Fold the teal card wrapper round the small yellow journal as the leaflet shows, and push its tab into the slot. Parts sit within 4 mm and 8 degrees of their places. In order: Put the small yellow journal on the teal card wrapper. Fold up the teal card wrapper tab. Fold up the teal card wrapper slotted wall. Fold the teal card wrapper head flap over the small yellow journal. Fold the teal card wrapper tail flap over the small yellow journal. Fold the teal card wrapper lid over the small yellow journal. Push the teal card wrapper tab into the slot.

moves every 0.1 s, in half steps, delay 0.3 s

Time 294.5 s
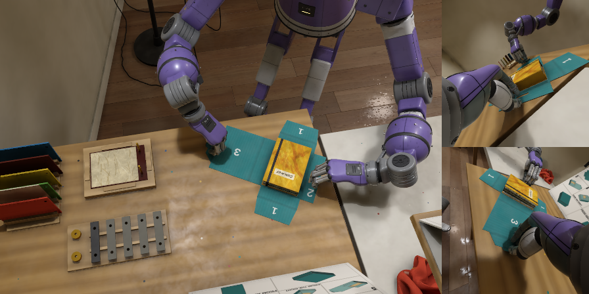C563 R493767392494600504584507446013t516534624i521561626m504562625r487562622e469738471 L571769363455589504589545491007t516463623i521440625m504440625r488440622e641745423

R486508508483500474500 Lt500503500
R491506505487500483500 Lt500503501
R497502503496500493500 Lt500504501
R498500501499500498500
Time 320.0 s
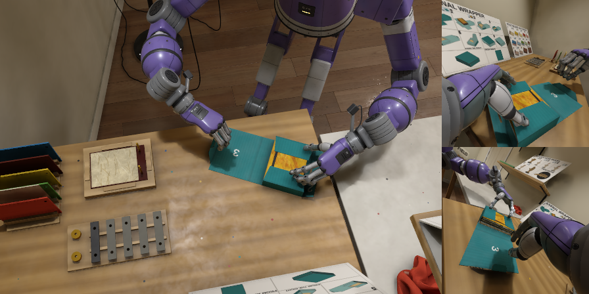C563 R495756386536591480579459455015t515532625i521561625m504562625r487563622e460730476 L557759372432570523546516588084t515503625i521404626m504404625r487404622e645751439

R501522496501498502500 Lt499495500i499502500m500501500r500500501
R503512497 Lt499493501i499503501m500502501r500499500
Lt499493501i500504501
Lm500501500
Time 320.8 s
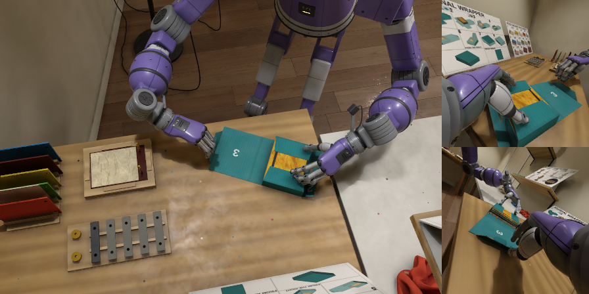C563 R490762385539591483583457464015t515532625i521561625m504562625r487563622e463729469 L558759372433570523546515588076t517498625i521408627m504406625r489402621e645751439

Lt498501500
Li500498499
Lt498502499m500499500
hold
Lt498502499i500499500
hold
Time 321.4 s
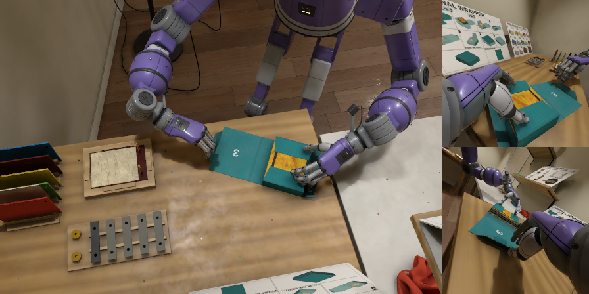C563 R490762385539591483583458464015t515532625i521561625m504562625r487563622e463729469 L558759372432570523546515588078t517499625i521406625m504405625r489402621e645751439

R501506498501498502500 Lt498502500
R503514495
R506518492503498503500 L498508501502500499500
R508518492503496503500
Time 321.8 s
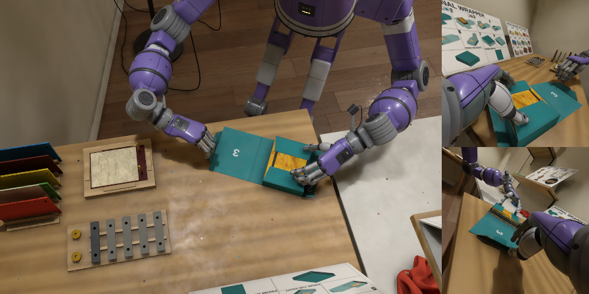C563 R490763384539591483583458464015t515532625i521561625m504562625r487563622e463729469 L558759372432570523546515588079t517499625i521405625m504405625r489402621e645751439

R508516492501496504500
R508518492502498506500
R504514493 Lt498502500
R503508495 Lm500499500
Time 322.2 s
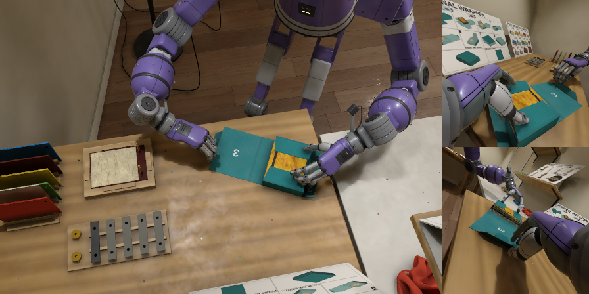C563 R491767383536592486586461466015t515532625i521561625m504562625r487563622e465730466 L558759372432570523545515588080t517500625i521405625m504405625r489402621e645751439

R499502498500498500500
hold
R500500500500500500500 Lt498501499
Rt500504500i500498500m500497500r500497500 Lt498499499
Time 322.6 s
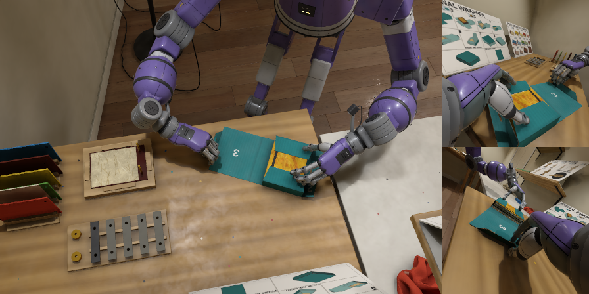C563 R492768382535593486586462466015t515532625i521561625m504562625r487563622e466730465 L558759372432570523545515588081t518501625i521405625m504404625r489402621e645751439

Rt500506500i500496500m500495500r500494500 Lm500501500
R502502499m500495500
Rt500506500i500496500m500495500r500494500 Lt498501500
Rt500505500i500496500m500495500r500494500
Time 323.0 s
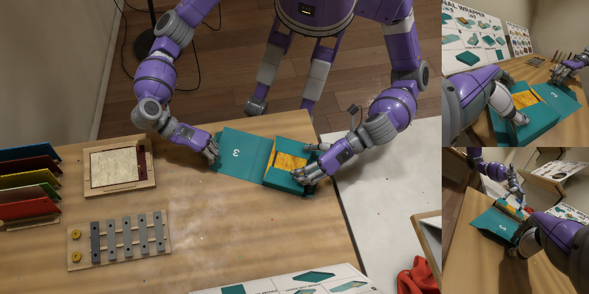C563 R492768382535593486586462466010t515535625i521560625m504559625r487560622e466730465 L558759372432570523545515588081t517500624i521405625m504404625r489402621e645751439

R499500498t500505500i500496500m500494500r500494500 Lm500499500
Rt500501499i500495500m500499499
Rt500501499i500495500
R498496499499500496500t500509497i500498499m500496498r500497500
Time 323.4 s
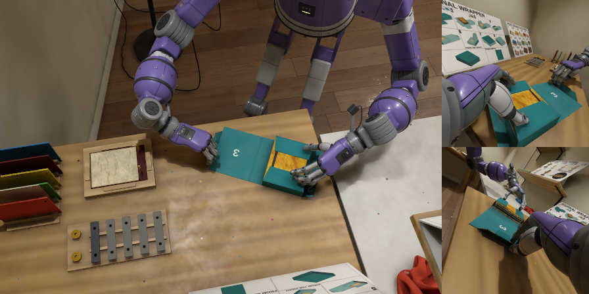C563 R492768382535593486586462466000t515539625i521554625m504554626r487552622e466730465 L558759372432570523545515588080t517500625i521405625m504405625r489402621e645751439

R498490499496500493500t501516495i499496497m501494498
R500478500499500496500t502521493i499493496m501494498
R504466499503500503500t501518493i499491496m501494497
R510456497505500511500t501516493m500493496
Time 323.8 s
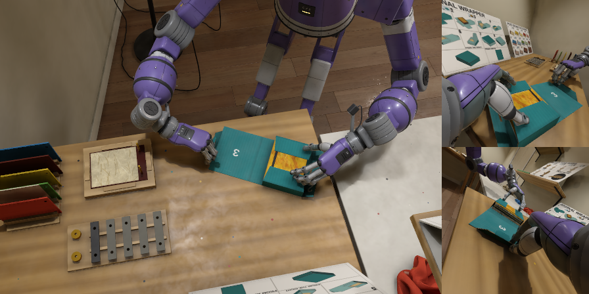C563 R492767382538591485585459467000t515541624i521554625m504554625r487549622e466730465 L558759372432570523545515588081t518500625i521405625m504404625r489402621e645751439

R515450496507500517500t501515494i499490496
R523442494511500524500m500492497
R528438490512500528500
R538436488512500530500 L500508500
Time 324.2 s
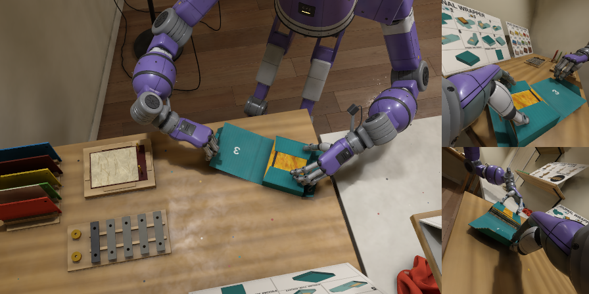C563 R494757382529595489589469465000t515543624i521554625m503553625r487548622e464727464 L558759372432570523545515588081t517500625i521405625m504404625r489402621e645751439

R544436486512500530500e503448456
R551436482512500530500e510442445
R554442479512500530500
R556450479512500530500
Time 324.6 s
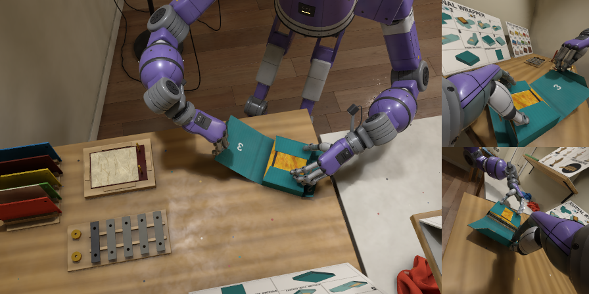C563 R502744379507600497593492464000t516542624i521554625m503552625r487548622e463717457 L558759372432570523546515588081t517500625i521405625m504404625r489402621e645751439

R556458479512500530500
R559466480512500530500
R563470481512500530500
R565478480512500530500
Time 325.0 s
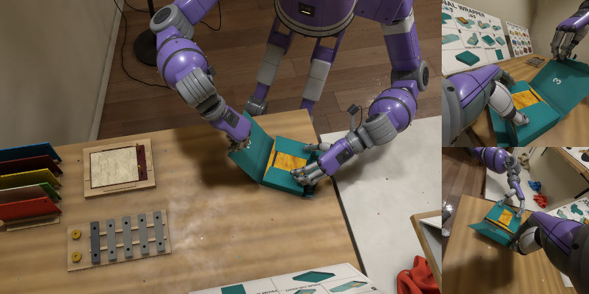C563 R512735376487599505592513464000t516542624i521554625m503552625r487548622e470706444 L558759372432570523546515588081t518500625i521405625m504404625r489402621e645751439

R565484479513500532500
R565488479512500530500
R559492480512500528500
R540496487507500519500t500515494m501495497e560468476
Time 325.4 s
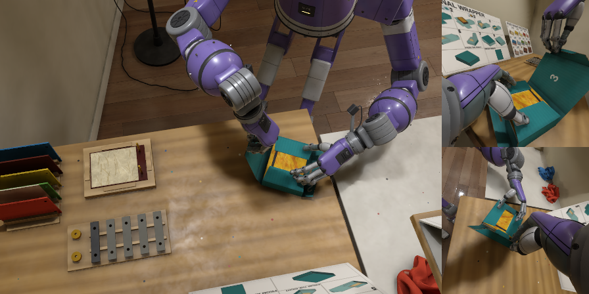C563 R524730372465593514586537466000t516543624i521554625m503552625r487548622e485696432 L558759372432570523546515588081t518500625i521405625m504404625r489402621e645751439

R517500495e522480490
Lt497501500
hold
hold
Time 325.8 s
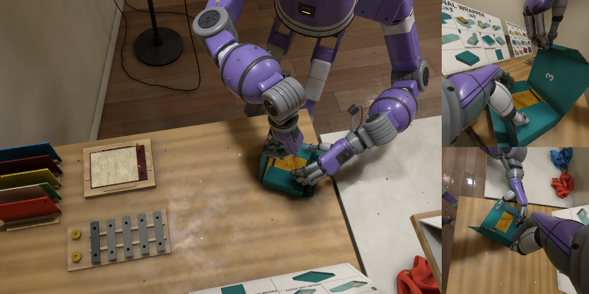C563 R532728369453586519580551468000t516543624i521554625m503552625r487548622e498690426 L558760372432570523546515588081t518500625i521405625m504404625r489402621e645751439

Lt498501500
Rt499511496i500492497m501496498
R500498500t500504499i500497499m500499499
R502496499t500499500i500501500m500501500r500501500
R502494501502502499500t500499500i499501500m500502500r500502500
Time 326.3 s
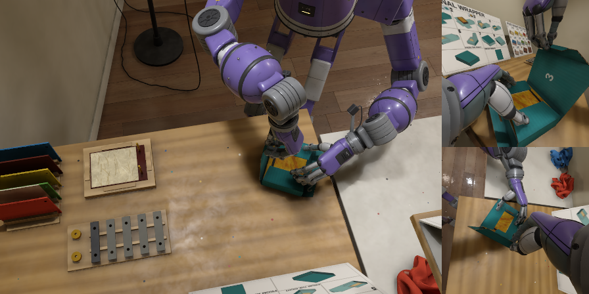C563 R532729369453586518580550468000t516542624i521554625m504552625r487548622e497690426 L558759372432570523546515588081t517501625i521405625m504404625r489402621e645751439

R501490502499502498500t500498500i500502500m500502500r500503500
R489476505494502485500t500498500i500502500m500503500r500503500
R475464509488502472500t500493500i500505500m500506501r500507500
R453468517486502464500t500488500i500511500m500511501r500512500
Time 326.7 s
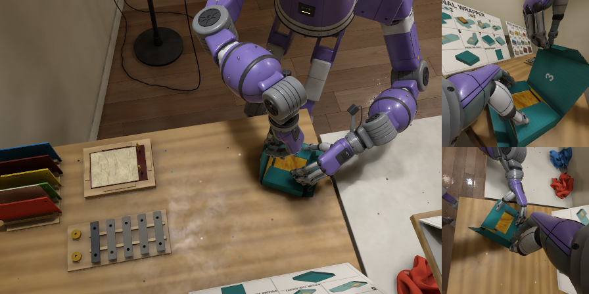C563 R533727370455587518581549468000t515540625i521557625m504554625r487550622e497689426 L558759372432570523546515588081t517500625i521405625m504404625r489402621e645751439

R438480523484502465500t500484500i500515500m500515500r500516500
R431490527484504465500t500482500i500518500m500516500r500517500
R431494529486504464500t500485500i500513500m500514500
R431502527487504466500i500507500r500511500e429544569
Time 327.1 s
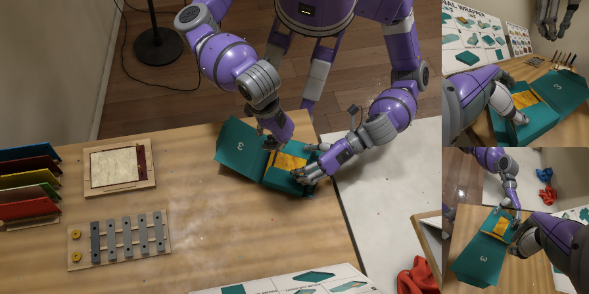C563 R525721373475596510589527463021t515529625i521567625m504565625r487562622e481694434 L558759372432570523546515588081t517501625i521405625m504404625r489402621e645751439

R430510525485504467500r500508500e437544573
R430522525485506467500e444550577
R431532522485508467500
R429538521485510467500
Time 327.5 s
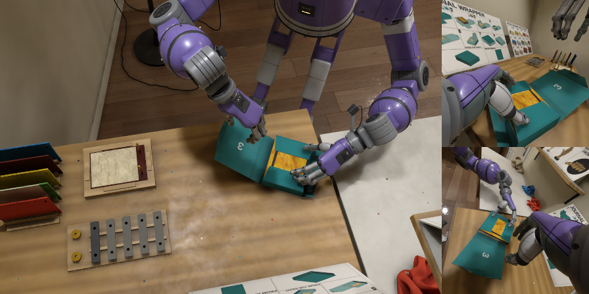C563 R511721378500600499591499459049t515515625i521579626m504578625r487577622e465704448 L558759372432570523546515588081t517501625i521405625m504404625r489402621e645751439

R429540521483510467500
R440548522483508467500
R447556525483506467500
R457558524483502467500
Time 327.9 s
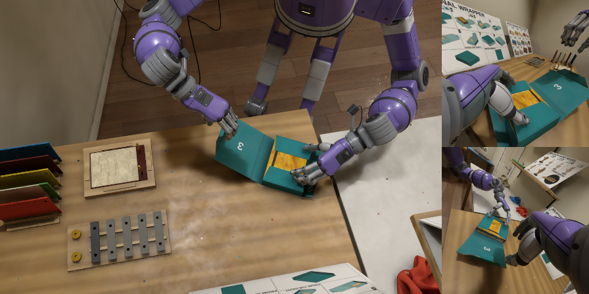C563 R497728382524596487585473455050t515514625i521579626m504579625r487579622e457715464 L558759372432570523546515588081t517501625i521405625m504404625r489402621e645751439

R465564526483500467500
R476570525483500467500
R482578527482500470500
R495588528482500472500
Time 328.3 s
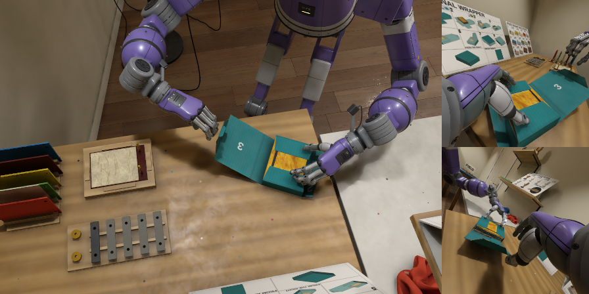C563 R488742388548583473572445459050t515514625i521579626m504579625r487579622e458727477 L558759372432570523546515588081t517501625i521405625m504404625r489402621e645751439

R512592528485500473500e539550521
R540576516487500476500e539546514
R566548501491500484500
R588518483495500491500
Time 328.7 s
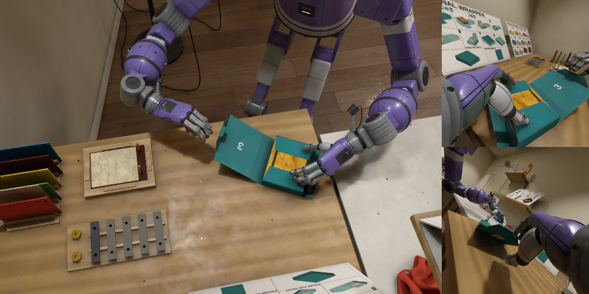C563 R488757393563569464560427466050t515514625i521579626m504579625r487579622e465739484 L558759372432570523546515588081t517501625i521405625m504404625r489402621e645751439

R599494469
R600474465
R598466465e520510482
R600466465e520506476
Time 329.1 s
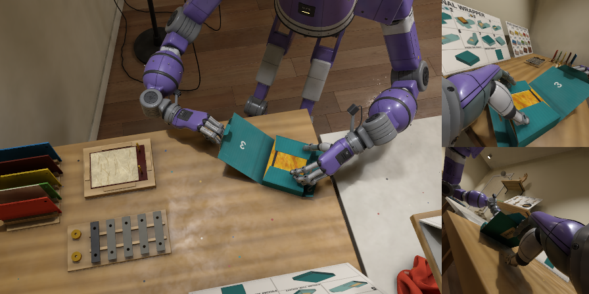C563 R505762390568562461553421469050t515514625i521579626m504579625r487579622e473746484 L558759372432570523546515588081t517501625i521405625m504404625r489402621e645751439

R598472465e525508470
R582488472e528510472
R561504480
R538512488497500497500
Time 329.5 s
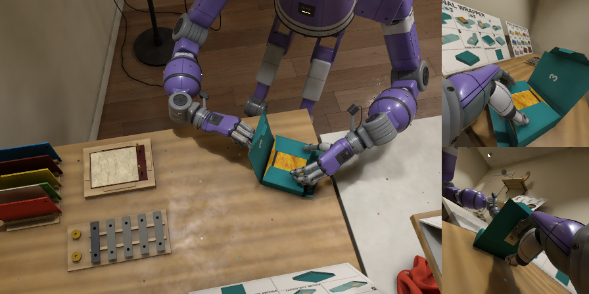C563 R528755382568562461554422469049t515514625i521579625m504579625r487579622e478748479 L558759372432570523546515588081t517501625i521405625m504404625r489402621e645751439

R523514494496500493500
R515518496495500491500
R512522497496500493500
R508516498497500497500
